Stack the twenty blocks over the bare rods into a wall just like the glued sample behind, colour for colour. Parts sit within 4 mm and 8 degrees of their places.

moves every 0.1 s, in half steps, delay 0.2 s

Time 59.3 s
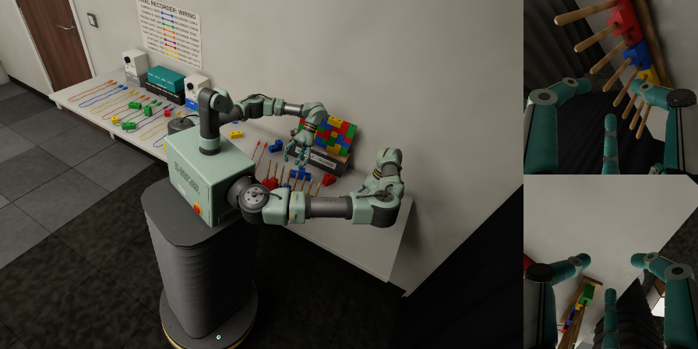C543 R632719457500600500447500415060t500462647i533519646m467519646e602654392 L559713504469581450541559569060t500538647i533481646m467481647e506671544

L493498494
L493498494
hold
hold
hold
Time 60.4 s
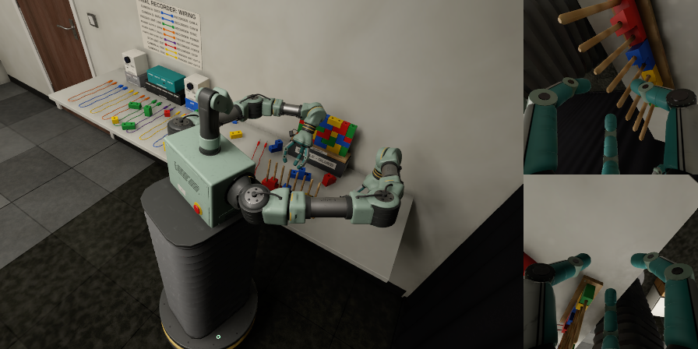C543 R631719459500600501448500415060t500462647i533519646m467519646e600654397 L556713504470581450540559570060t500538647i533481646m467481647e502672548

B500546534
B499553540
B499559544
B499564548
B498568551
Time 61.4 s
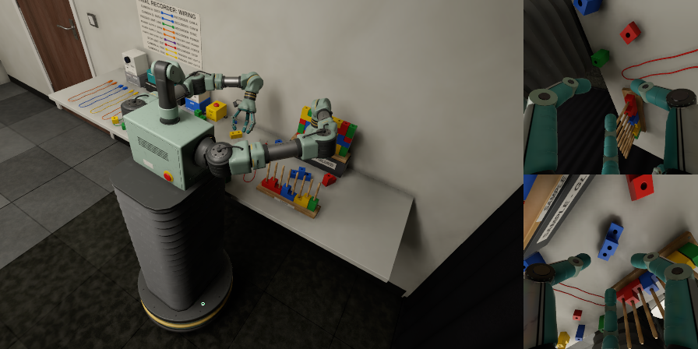C543 R571719545500600500476500403060t500462647i533519646m467519646e560654479 L487713566486581443518559579060t500538647i533481646m467481647e419672592

L497496495500502500500 B498566550
B498562546
B499556542
L500498496 B500549537
B500541531
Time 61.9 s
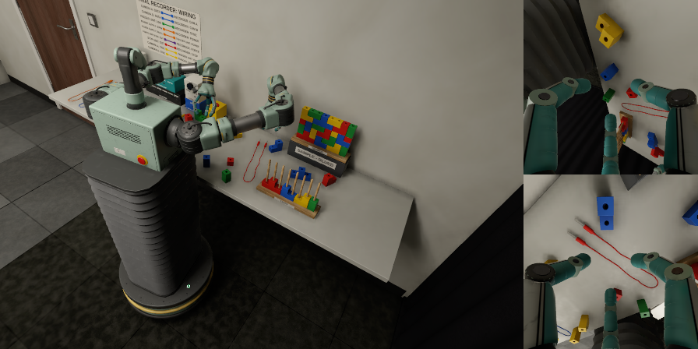C543 R524719586500600500493500400060t500462647i533519646m467519646e527654517 L438713591497581441504559580060t500538647i533481646m467481647e369672604

B500532524
B500523517
B500514510
hold
hold
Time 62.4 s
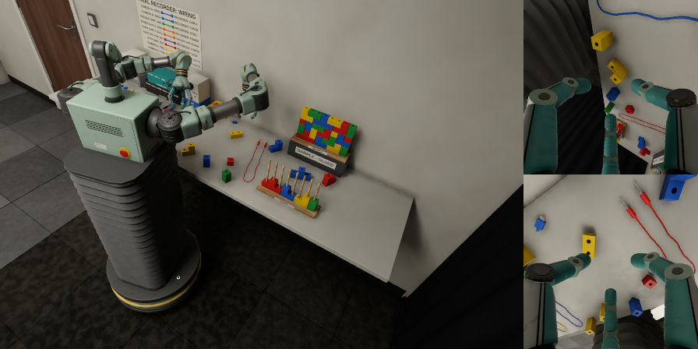C543 R497718604500600500503500400060t500462647i533519646m467519646e509654533 L410713601502580441497559580060t500538647i533481646m467481647e345672607

hold
hold
hold
hold
hold
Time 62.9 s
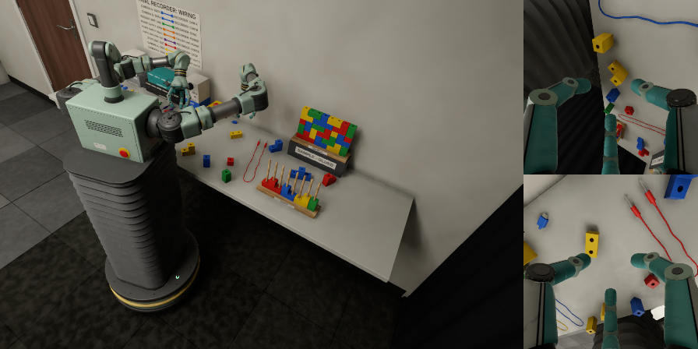C543 R498719604500600500503500400060t500462647i533519646m467519646e509654534 L411713600502581441496559581060t500538647i533481646m467481647e345672607

hold
hold
hold
hold
hold
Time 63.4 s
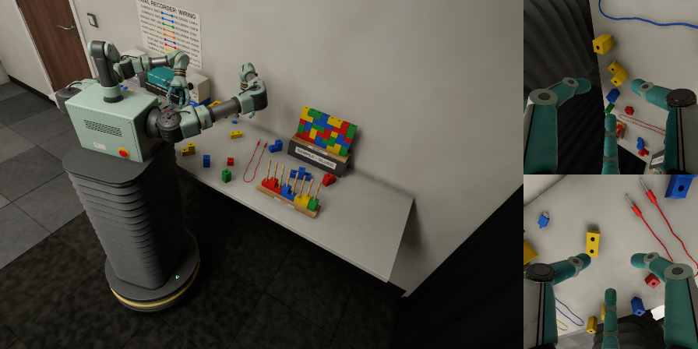C543 R498719604500600500503500400060t500462647i533519646m467519646e509654534 L411713600502581441496559581060t500538647i533481646m467481647e345672607

hold
R483496501500502500500t500495500i504502500m496503500 L480494496502496499500
R465496505500506500500 L463492495506490499500
R427496514500514500500 L424484493512480501500
R393498525500520500500m498501500 L386478491519472502500
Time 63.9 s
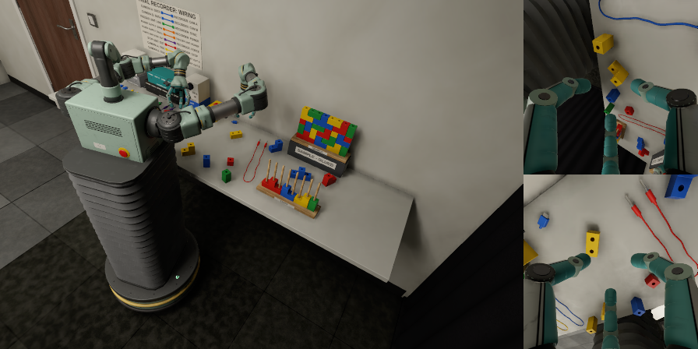C543 R497719604500600500503500400064t500460647i534520646m465520646e509654534 L410713600503581441496559581060t500538647i533481646m467481647e342672607

R359500539500528500500 L346470490524462504500
R336506551500532500500 L318468487529454506500
R326518563500534500500 L304468485530448508500
R326532572500536500500 L298472483532446512500e294500450
R331548583500536500500 L298478483531446514500e299494432
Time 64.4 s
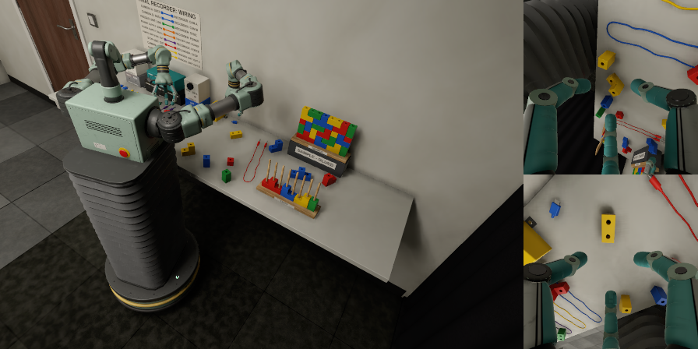C543 R475719611500600500487500401069t500457647i537521646m463522646e500655547 L386709600512588455477547585060t500538647i533481646m467481647e309674608

R336558593500538500500 L298484483530446517500
R340568602502536499500 L298492483527446521500
R348570610502536499500 L299494485525448521500
R362570608503534501500 L303496483523448522500
R381570601503530501500 L307496483523448525500
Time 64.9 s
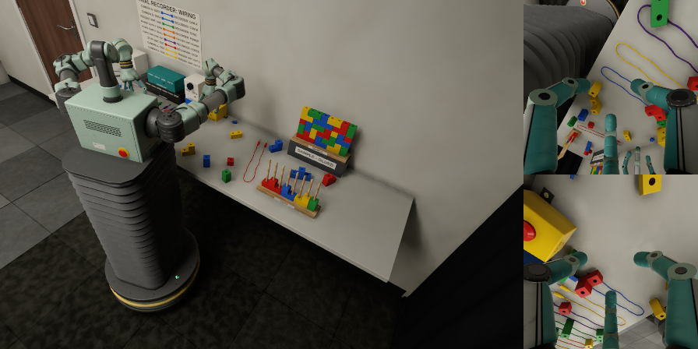C543 R444729629500600499464500407069t500457647i537521646m463522646e475664570 L348706599516597479443526578060t500538647i533481646m467481647e271672592

R410564581503524501500 L321496484520452524500
R437558560503516501500 L339496484517456523500
R468546535502510499500 L373496488514466520500
R488532517 L410496491509474515500
R498518505 L448496493
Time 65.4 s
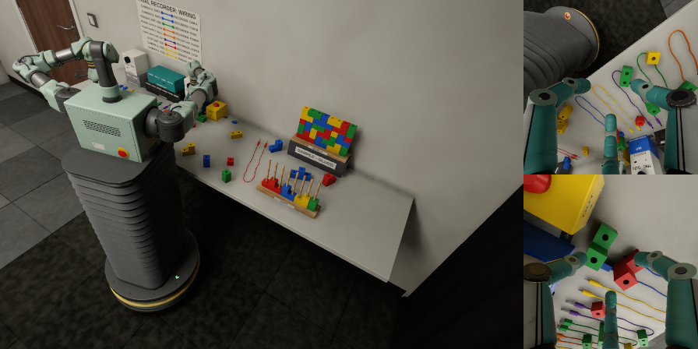C543 R424742646500600499448499414069t500457647i537521646m463522646e446674580 L312706597506600496419507558060t500538647i533481646m467481647e248668567

R502508499
hold
hold
hold
L501498497
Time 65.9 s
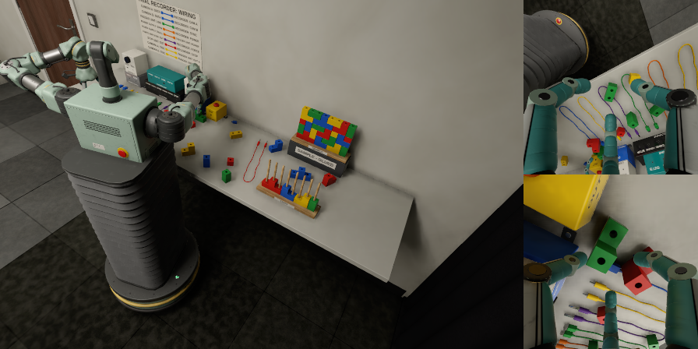C543 R423746648500600500447500415069t500457647i537521646m463522646e443676581 L303706597500600500414500551060t500538647i533481646m467481647e245667562

hold
hold
R504496494
R507496492 L506498499
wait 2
L505496497
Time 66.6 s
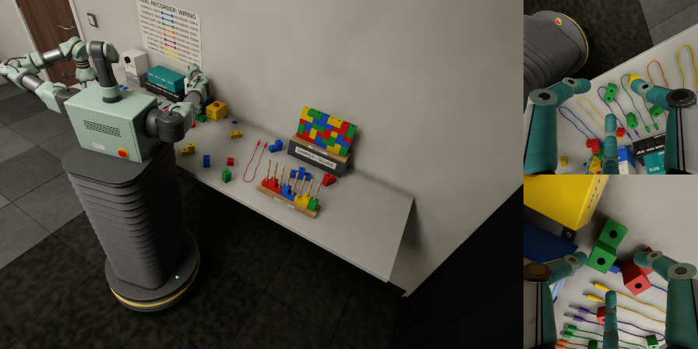C543 R423746648501600500447500415069t500457647i537521646m463522646e444676581 L303707597500600500414500551060t500538647i533481646m467481647e245667563

L503496497
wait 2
Rt500492500i497498501m503498501
hold
Rm503498501
Ri496498501m504498501
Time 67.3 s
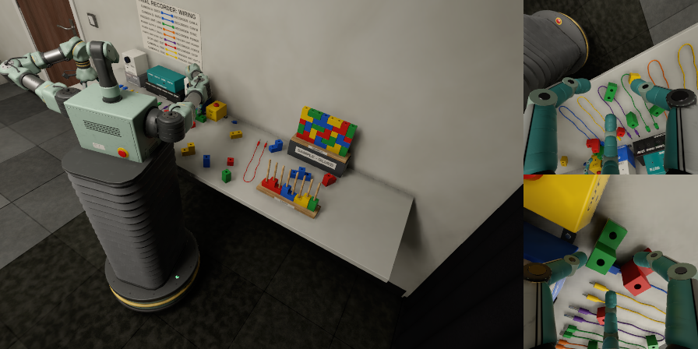C543 R423746648501600500447500415070t500453647i536520647m464521647e444676581 L304706597500600500414500551060t500538647i533481646m467481647e245667563

Ri496498501m504498501
Ri496498500m504497500
Ri495497500m505497500
Ri495497500m505497500
Ri495497500m505497500
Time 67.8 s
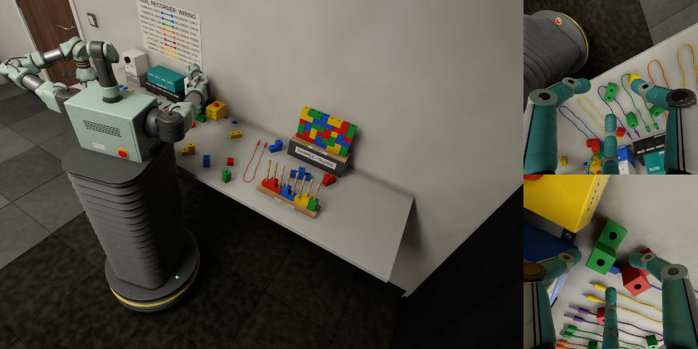C543 R423746648501600500447500415065t500450647i530517648m469518648e444676581 L304706597500600500414500551060t500538647i533481646m467481647e245667563

Ri495497499m505497499
Ri495497499m506497499
Ri495497499m506497499
hold
hold
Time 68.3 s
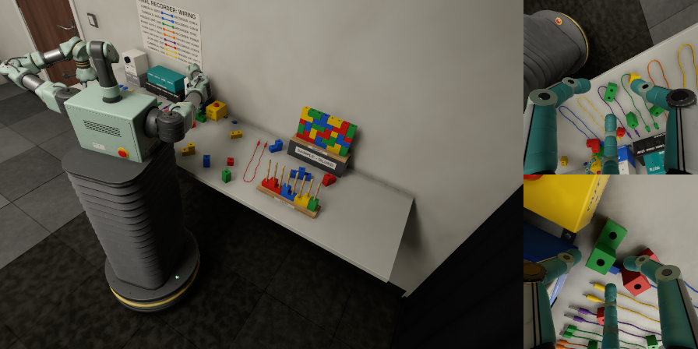C543 R423746648501600500447500415053t500450647i523513647m477513647e444676581 L304706597500600500414500551060t500538647i533481646m467481647e245667563

R501510493501500502500
R501524493
R501532493i499500500
R501532493
R500520496
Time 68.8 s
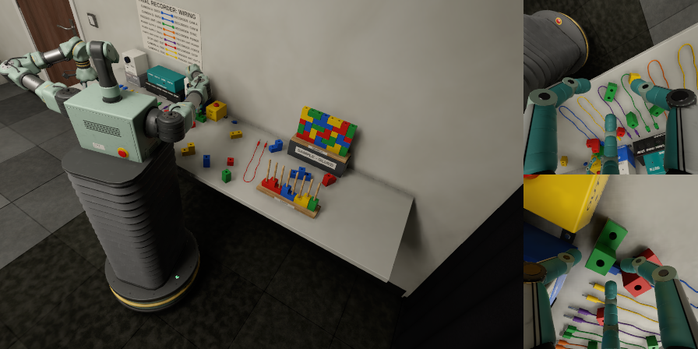C543 R423748648500600500447500415049t500450647i520512647m480512647e444678580 L304706597500600500414500551060t500538647i533481646m467481647e245667563

R502510495
hold
hold
hold
Rt500509500i497498501m503498501
